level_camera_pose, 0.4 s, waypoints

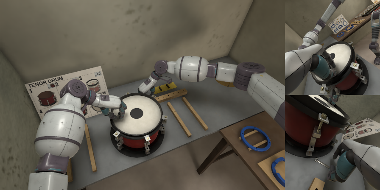R 22 830 703, 0 100 0, -92 -1 -40, 14, tips 24 35 133, 26 84 135, 8 54 93. L -127 672 456, 16 99 5, -95 17 -25, 6, tips 21 -45 153, 30 -71 155, 6 -72 154. Base. Camera 877, 0 75 66, 100 0 0
R505708426500600500408499460014t500500500i500500500m500500500 L468668364516599505405517475006t500500500i500500500m500500500 B500500500

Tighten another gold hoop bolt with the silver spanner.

R505710425500600500408500461013t500498500i501496500 L468670364516599505405517475011t501506501 B501500500
